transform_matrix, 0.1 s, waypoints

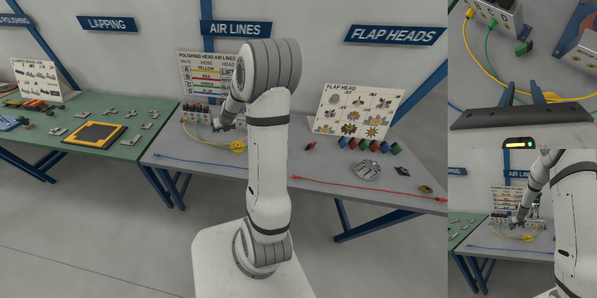R 631 -22 109, 48 6 -88, 13 -99 0, 32. Base. Head -15 48. Camera 0 130 665, 65 -17 -74, -25 -97 0
matrix: 0.869 0.126 0.478 0.631 0.111 -0.992 0.060 -0.022 0.482 0.001 -0.876 0.109; gripper: 0.032
base: 0.000 0.000 0.000
head: -0.257 0.837

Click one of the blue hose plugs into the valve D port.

matrix: 0.830 0.316 0.459 0.631 0.275 -0.949 0.156 0.056 0.485 -0.004 -0.874 0.109
base: -0.001 0.000 0.000
